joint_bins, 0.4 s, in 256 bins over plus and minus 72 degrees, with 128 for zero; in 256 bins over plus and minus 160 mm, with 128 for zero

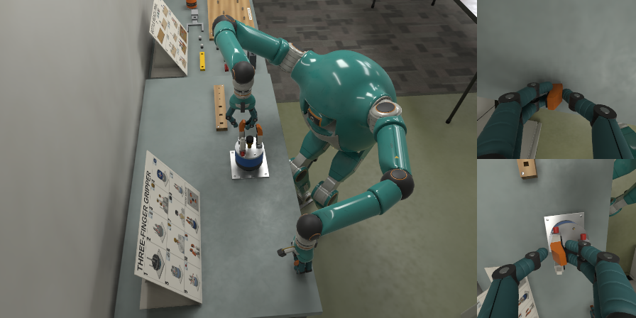R joints 151 64 -94 102 -60 91 107, 473 -119 209, 0 -2 -100, -77 64 -1, 26, tips 0 -22 145, 12 21 147, -12 21 147. L joints 115 69 -85 66 -79 84 -95, 638 349 28, 0 0 -100, -45 -89 0, 13, tips 0 16 145, 12 -14 145, -12 -16 146. Torso joints 333. Base. Camera 1118 595 1153, -43 -48 -77, -75 66 0

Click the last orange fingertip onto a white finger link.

136 135 133 133 135 137 131 53 128 128 128 128 128 128 128 128 128 128 128 128 128 128 128 128 0 128 127 127 128 129 127 128 129 127 128 128 128 128
